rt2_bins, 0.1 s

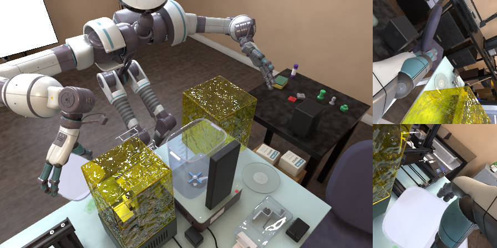R 566 -604 206, 1 -3 -100, 34 -94 4, 119, tips 21 -24 145, 30 138 149, 6 139 150. L 629 221 289, 33 -91 -25, -77 -41 49, 35, tips 72 -128 91, 38 -177 120, 6 -189 125. Camera 1220 -683 934, -55 49 -68, 66 75 1

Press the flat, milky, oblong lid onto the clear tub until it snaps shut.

0 127 137 144 128 128 139 0 128 128 128 128 128 128 128 128 128 128 128 128 128 128 128 181 128 128 128 128 128 128 128 128 128
